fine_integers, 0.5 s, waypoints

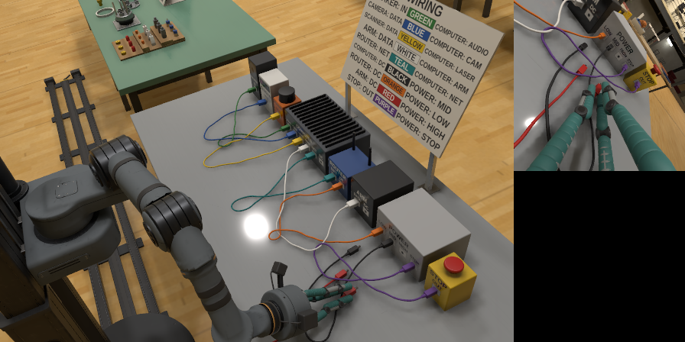R 567 -399 28, 90 12 -42, 41 5 91, 16. Base. Camera 241 -908 963, 23 70 -67, 90 -42 -12
56668,-39909,2792,14363,16331,10490,1581,0,0,0

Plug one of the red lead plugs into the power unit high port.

58434,-39574,7301,14787,15980,10540,642,0,-12,0
